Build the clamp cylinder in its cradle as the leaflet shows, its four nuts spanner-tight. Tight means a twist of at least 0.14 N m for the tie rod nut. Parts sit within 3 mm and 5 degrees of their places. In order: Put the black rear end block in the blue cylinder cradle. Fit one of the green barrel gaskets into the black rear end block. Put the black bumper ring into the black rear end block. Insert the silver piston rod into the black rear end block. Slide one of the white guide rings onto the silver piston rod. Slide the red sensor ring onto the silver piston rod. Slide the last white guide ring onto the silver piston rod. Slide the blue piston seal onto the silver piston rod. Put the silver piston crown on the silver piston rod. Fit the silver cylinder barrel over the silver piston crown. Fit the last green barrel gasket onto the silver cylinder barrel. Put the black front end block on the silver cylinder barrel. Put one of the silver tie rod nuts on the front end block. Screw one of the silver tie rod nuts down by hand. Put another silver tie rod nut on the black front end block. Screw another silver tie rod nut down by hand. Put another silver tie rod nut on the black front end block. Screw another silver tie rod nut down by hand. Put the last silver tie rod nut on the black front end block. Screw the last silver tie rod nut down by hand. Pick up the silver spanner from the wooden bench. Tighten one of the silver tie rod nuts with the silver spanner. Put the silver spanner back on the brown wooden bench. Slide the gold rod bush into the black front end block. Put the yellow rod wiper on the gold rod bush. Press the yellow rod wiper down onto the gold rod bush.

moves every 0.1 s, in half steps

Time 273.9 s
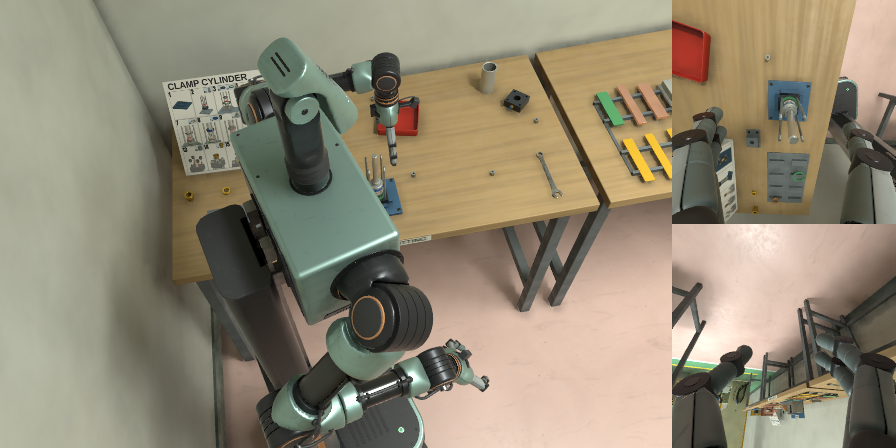C556 R547841370542585531438502578070t500456645i512543647m488543647e453767322 L506803514499600499517499401126t500576645i512426647m488426647e427755508

B553504499
B560505499
B564505499
B568505499
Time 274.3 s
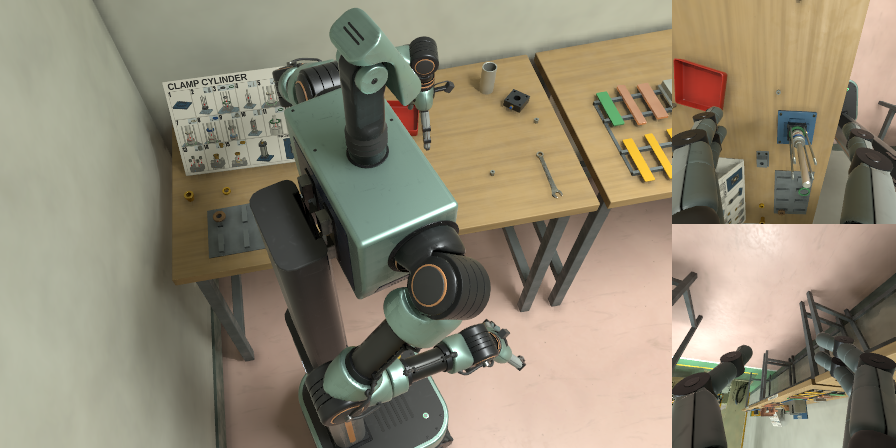C556 R570841382542585531438502578070t500456645i512543647m488543647e474767333 L530803526499600499517499401126t500576645i512426647m488426647e449755520

B570505499
B571505499
B570505498
B570505498
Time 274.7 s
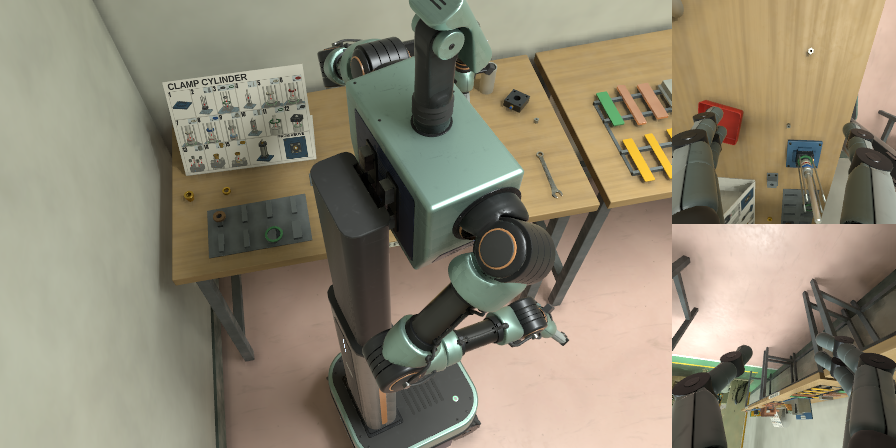C556 R596842395542585531438502579070t500456645i512543647m488543647e500767347 L557803540499600498516499401126t500576645i512426647m488426647e476755534

B565505499
B561505499
B553504499
B546503499
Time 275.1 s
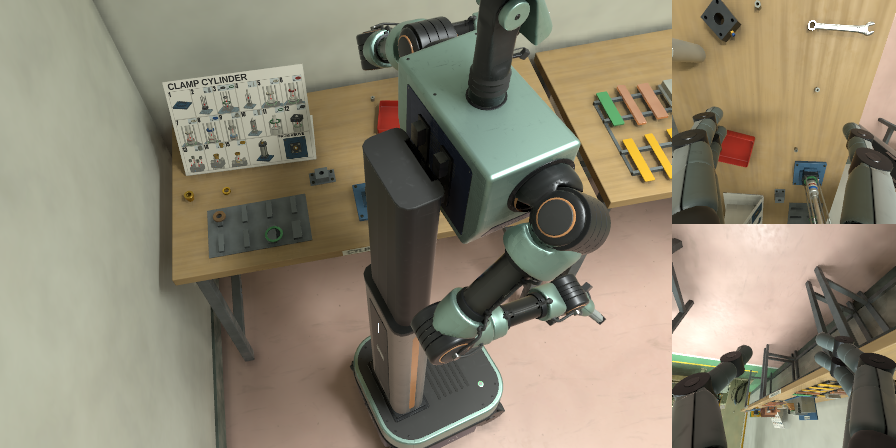C556 R619842407542586530438502579070t500456645i512543647m488543647e523767359 L580803552499600498516498401126t500576645i512426647m488426647e499755546

B538503499
B530503500
B520502500
B510500500
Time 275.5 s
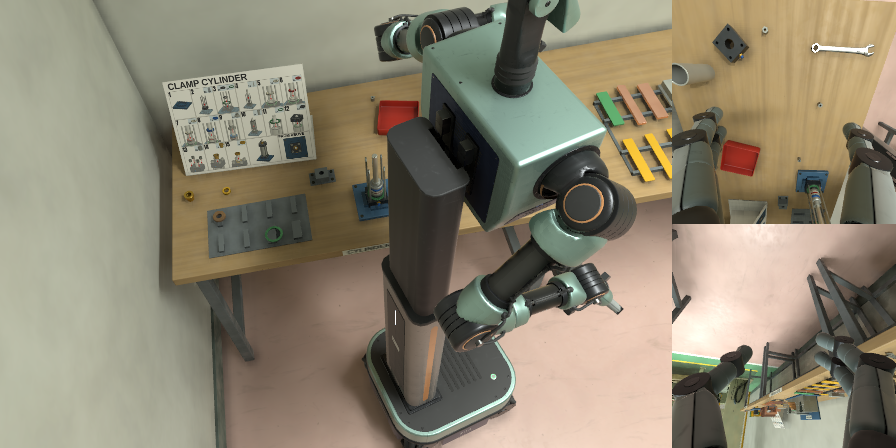C556 R629842412542586530438502579070t500456645i512543647m488543647e534766365 L590803557499600498516499401126t500576645i512426647m488426647e511755553

hold
hold
hold
hold
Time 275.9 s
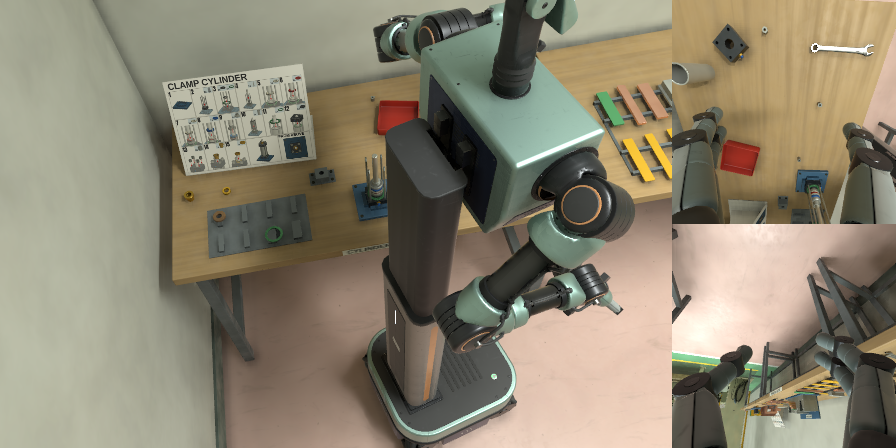C556 R628841411542585531438502579070t500456645i512543647m488543647e535766365 L589803556499600499516499401126t500576645i512426647m488426647e512755553

hold
hold
hold
hold
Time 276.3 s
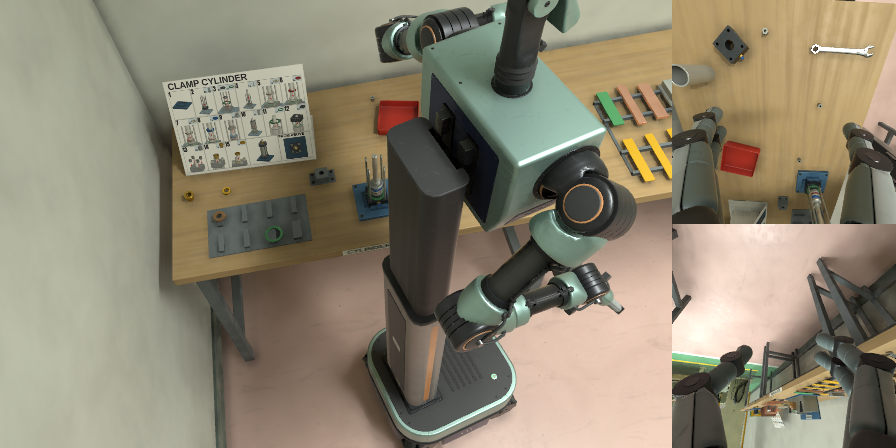C556 R629842412542585531438502579070t500456645i512543647m488543647e535767365 L590803556499600498516499401126t500576645i512426647m488426647e512755552

hold
L498500505t500494500i500505500m500505500
L500506517t500487500i500512500m500512500
L500508530t500488500
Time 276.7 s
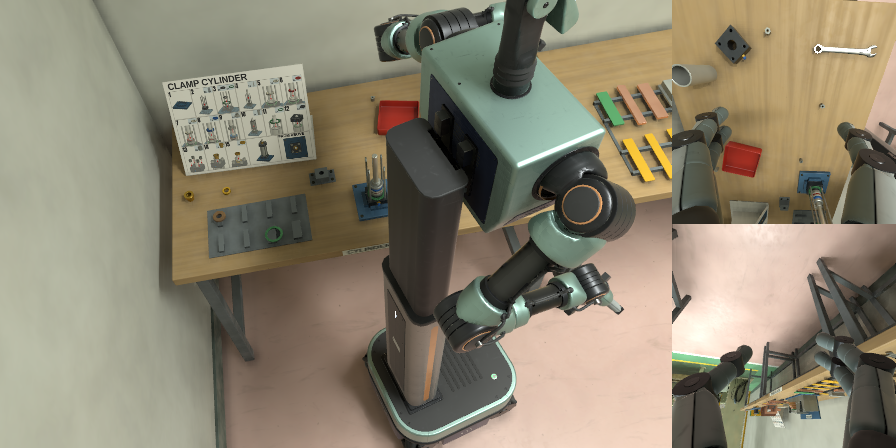C556 R628842412542585531438502579070t500456645i512543647m488543647e535767365 L590804559499600498516499401115t500567646i512434647m488435647e512755553

L499508539t500490500i500510499m500510499
L498512549t500493500i500510499m500510499
L499516558t500494500i500511500m500511500
L501518563t500495500i500512500m500512500
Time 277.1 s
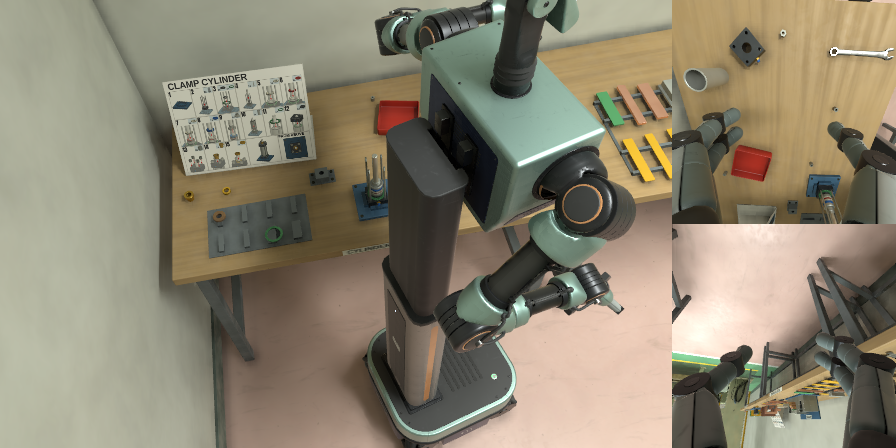C556 R628842412542585531438502579070t500456645i512543647m488543647e535767365 L590807570499600498516498401094t500557646i512446647m488447647e512752555

L501520570t500494500i500512500m500512500
L502520571t500493500i500511500m500510500
L500520572t500492500i500505500m500505500
L499522570t500492500i500504500m500503500
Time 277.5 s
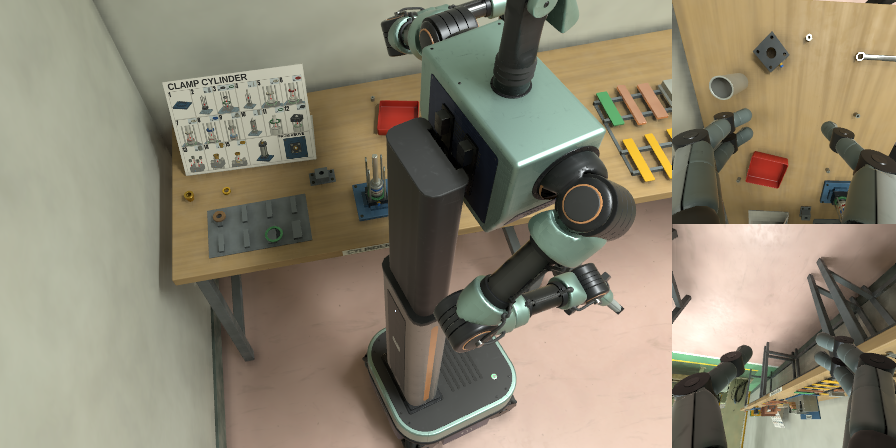C556 R628842412542585531438502579070t500456645i512543647m488543647e535767365 L590812586499600498516498401075t500550646i512457647m488457647e517753556

L498522573t500491500m500502500
L498522573502498499500t500501500i500504500m500503500
L501520570t500501500i500501500m500501500
L502520573t500499500i500501500m500501500
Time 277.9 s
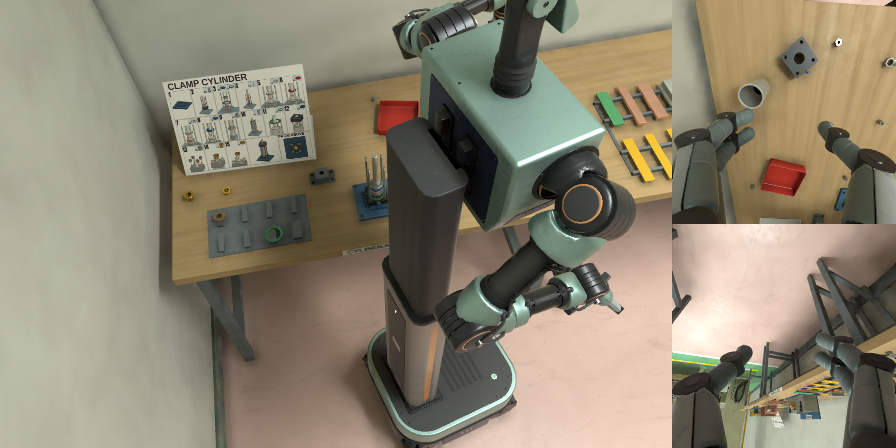C556 R628842412542585531438502579070t500456645i512543647m488543647e535767365 L590817602499600498517498401070t500547646i512460647m488459647e525755556

L502520571t500494500i500503500m500503500
L499526558t500496500i500499500m500499500
L496534544i500501500m500502500
L497542527i500498500m500499500
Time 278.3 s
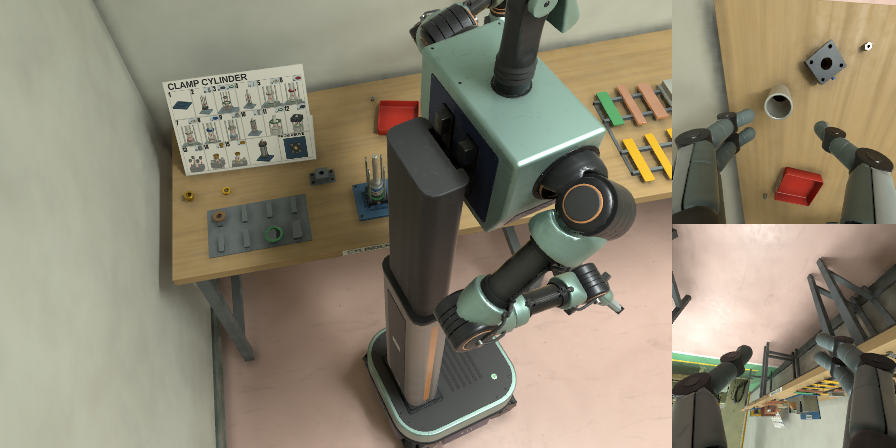C556 R629842412542585531438502579070t500456645i512543647m488543647e535767365 L590824613499600497517498401065t500543646i512460647m488460647e536756557

L498540511m500499500
L498536501
L497530499
L499524496
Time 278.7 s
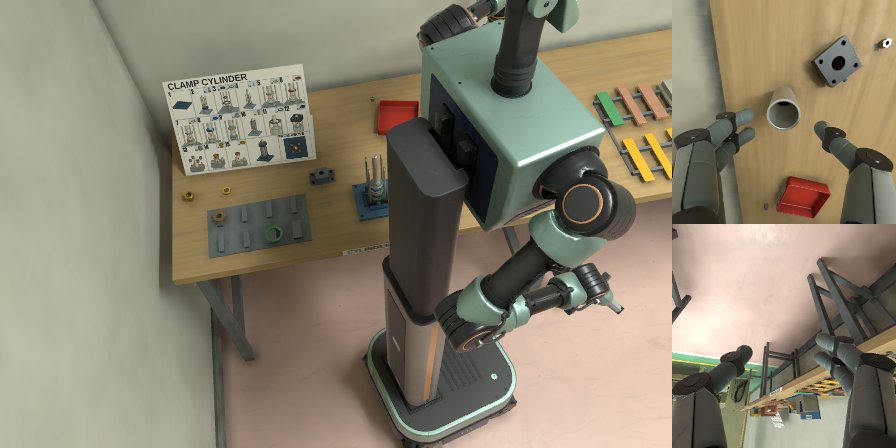C556 R628842412542585531438502579070t500456645i512543647m488543647e535767366 L590832614499600498517498401066t500543646i512459647m488459647e541758555

L499516496
L499506496
L499500496
hold
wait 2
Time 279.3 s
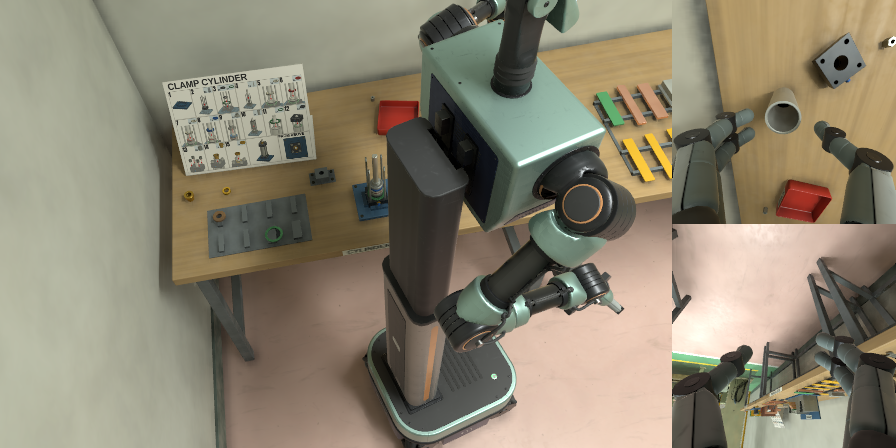C556 R629842412542585531438502579070t500456645i512543647m488543647e535767366 L590834614499600498517499401066t500543646i512459647m488459647e541758555

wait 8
Lt500498500i500502500m500502500
L499500496t500494499i500504500m500504500
L499506496t500499500i500501500m500501500
L499510496t500495500i500504500m500504500
L499512498t500499500i500501500m500501500
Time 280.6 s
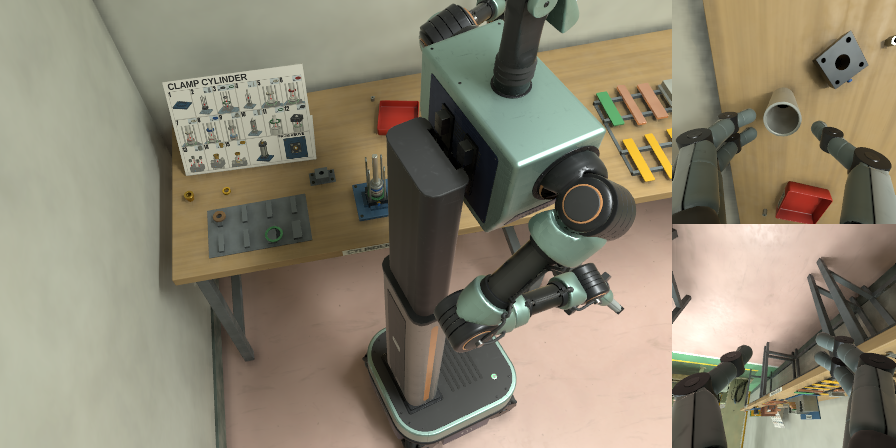C556 R628842412542585531438502579070t500456645i512543647m488543647e535767365 L590836614499600498517498401059t500538646i512462647m488462647e542759554

L499514498t500499500
L499514496i500501500
L499510496t500499500m500501500
L499508498
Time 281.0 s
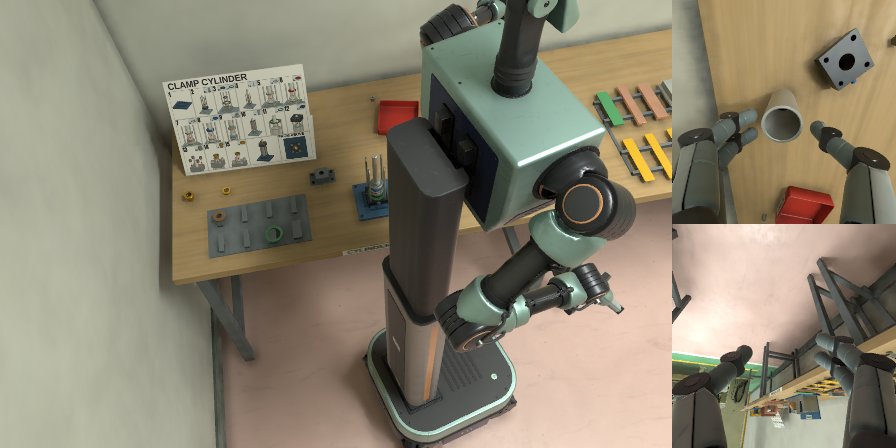C556 R629842412542585531438502579070t500456645i512543647m488543647e535767365 L590839614499600498517498401058t500538646i512463647m488463647e544759554

L500506500
L499504498i500501500
L497502497
L497500497
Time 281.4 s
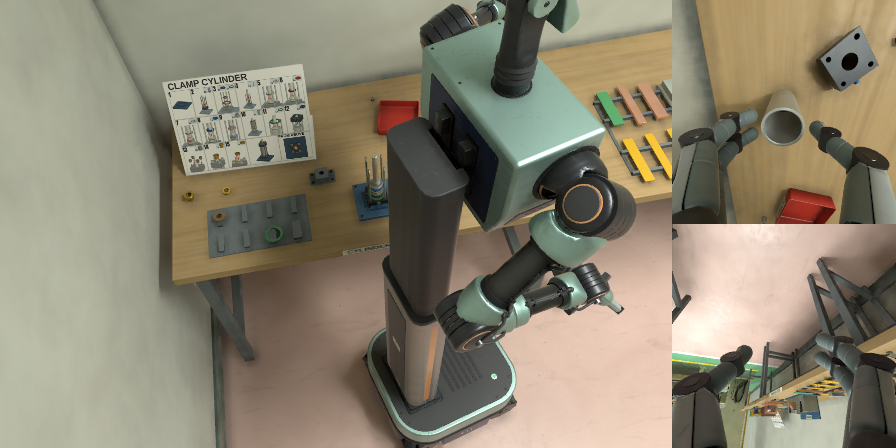C556 R629842412542585531438502579070t500456645i512543647m488543647e535767365 L590840614499600498517498401057t500537646i512464647m488463647e545759554

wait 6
Lt500498500i500502500m500502500
L501498497t500494499i500504499m500504499
Lt500498500i500501500m500501500
Lt500495499i500504499m500504499
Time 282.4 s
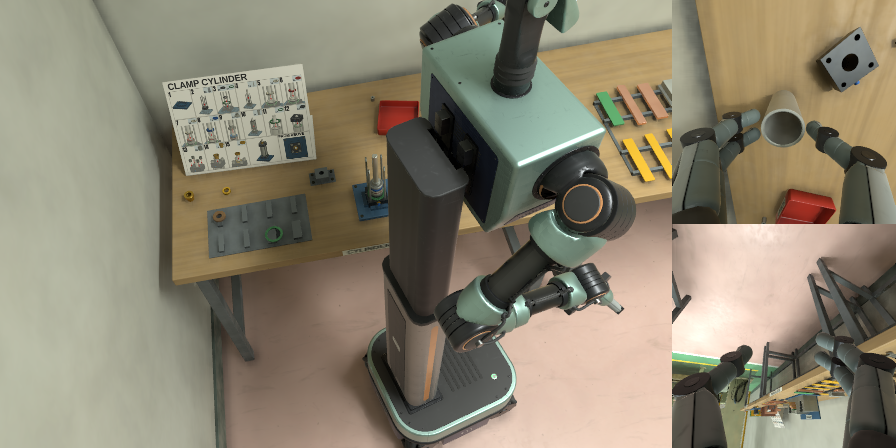C556 R629842412542585531438502579070t500456645i512543647m488543647e535767365 L590840614499600498517499401049t500533645i512467646m488466646e546759554

Lt500502500i500500501m500500501
L499498498
Lm500499500
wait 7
Lt500492500i500509499m500508500
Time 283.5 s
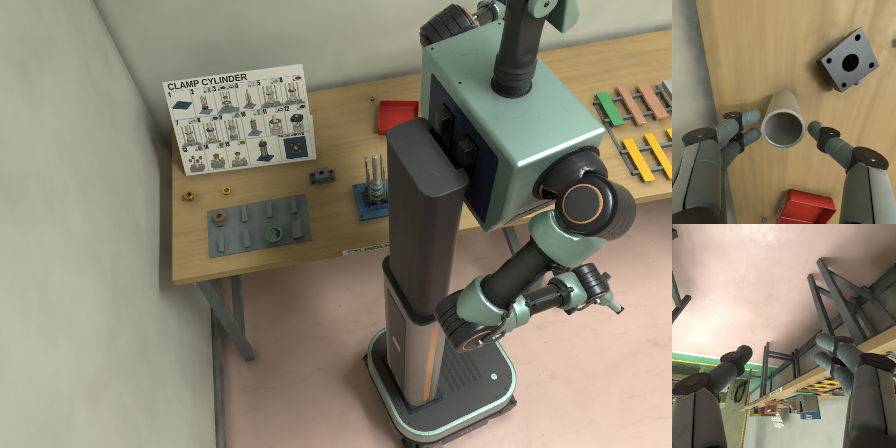C556 R629842412542585531438502579070t500456645i512543647m488543647e535767365 L590840614499600498517499401052t500535645i512466647m488466646e546759554

Lt500499500i500502499m500501500
Lt500495500i500505499m500504500
Lt500495500i500505500m500505500
Lt500496500i500504500m500505500
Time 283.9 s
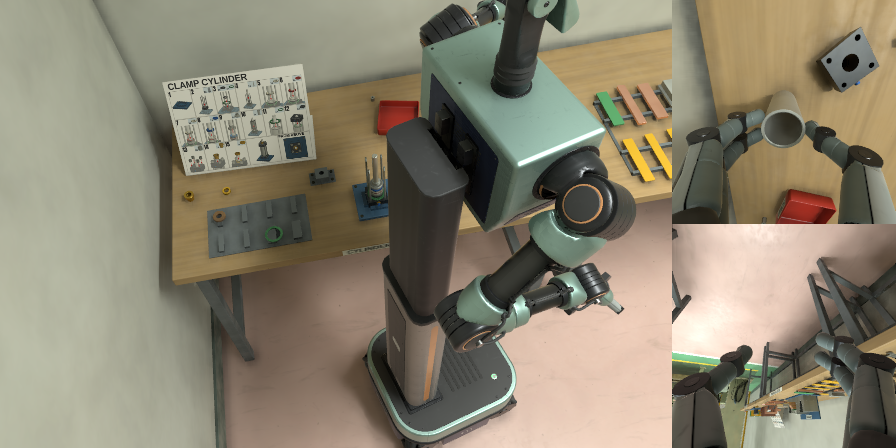C556 R629842412542585531438502579070t500456645i512543647m488543647e535767365 L590840614499600498517499401042t500530645i512472647m488471646e546759554

Lt500501500i500499500m500505500
Lt500498500i500501500m500501500
Lt500494499i500504499m500503499
Lt500490498i500506499m500504499
Lm500505499
Li500507499m500506499
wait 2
Lt500488497i500509498m500509498
Lt500485496i500511497m500511497
L499490496i500512497
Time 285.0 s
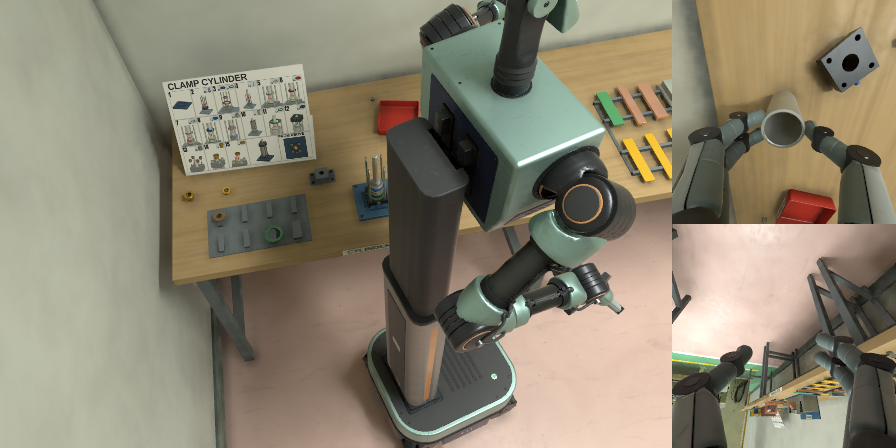C556 R629842412542585531438502579070t500456645i512543647m488543647e535767365 L590840614499600498517499401039t500529645i512472647m488472646e546759554

L499482496m500511497
L499472498
L501464496
L501452496
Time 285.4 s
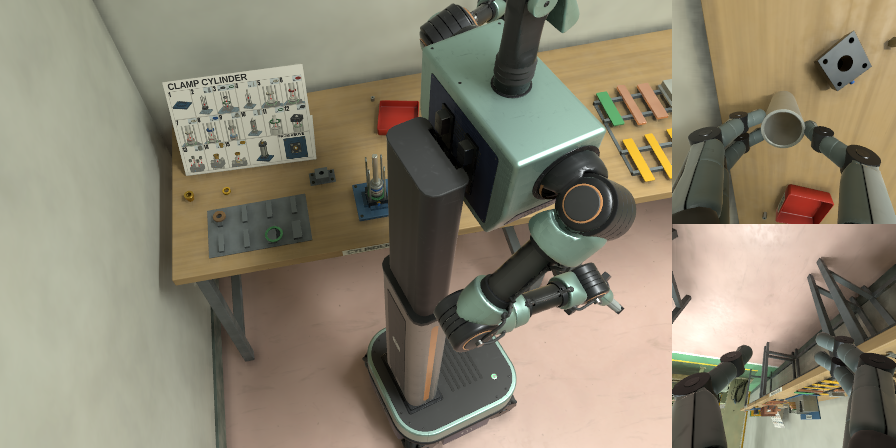C556 R629842412542585531438502579070t500456645i512543647m488543647e535767365 L590837614499600498517499401039t500528645i512473647m488473646e543759554

L501444496
L504438492
L504432486
L508428480
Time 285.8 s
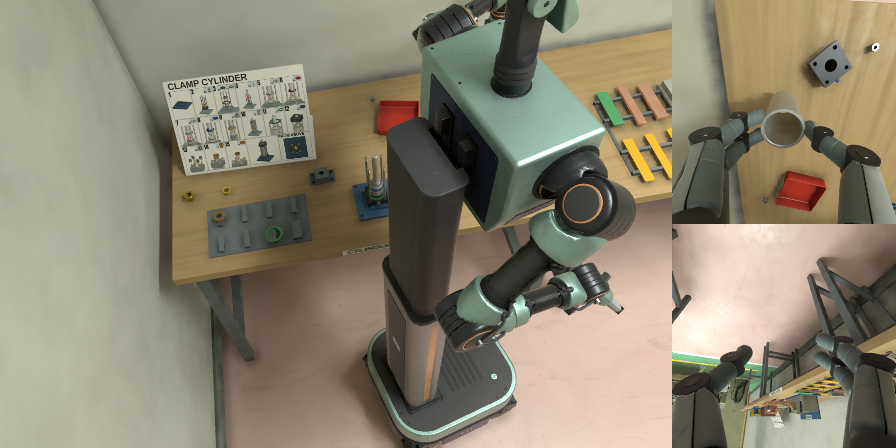C556 R629842412542585531438502579070t500456645i512543647m488543647e535767365 L591824613499600499517499401039t500528645i512473647m488473646e537757556

L509428478
L509428476
L507430477
L507432477
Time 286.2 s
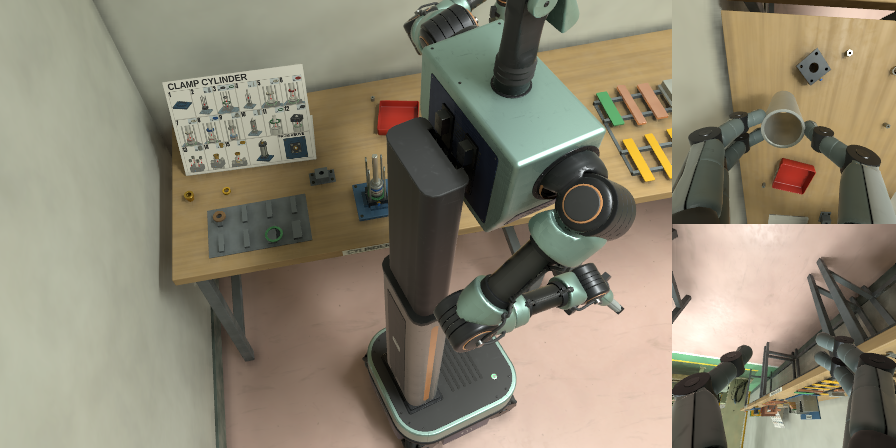C556 R629842412542585531438502579070t500456645i512543647m488543647e535767365 L593809609499600499517499401039t500528645i512473647m488473646e532753559

L508434474
L509436471
L509440471
L510444473
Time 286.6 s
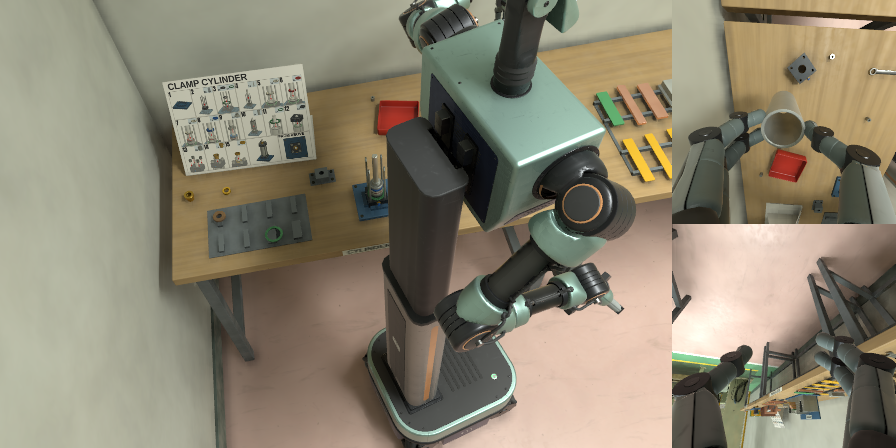C556 R628842412542585531438502579070t500456645i512543647m488543647e535767366 L595797604499600499517499401039t500528645i512473646m488473646e529749561

L509448476
L505456479
L503464484
L502472487
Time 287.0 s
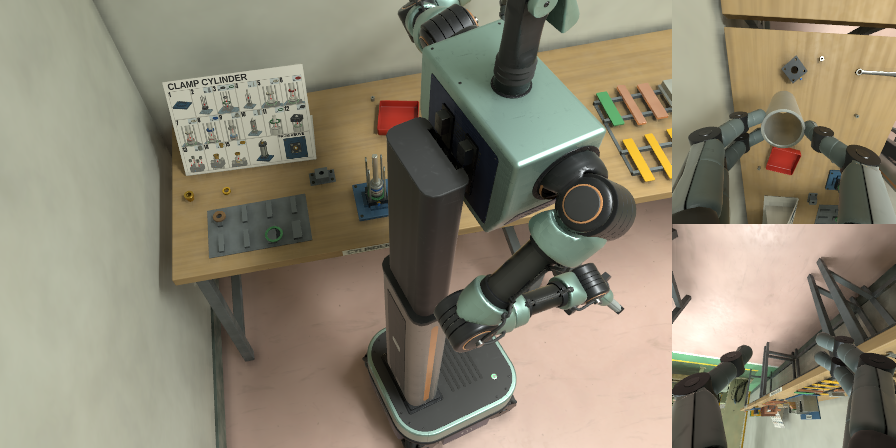C556 R629842412542585531438502579070t500456645i512543647m488543647e535767365 L596788600499600499517499401039t500528645i512473646m488473646e529747563

L500478489
L499486492
hold
hold
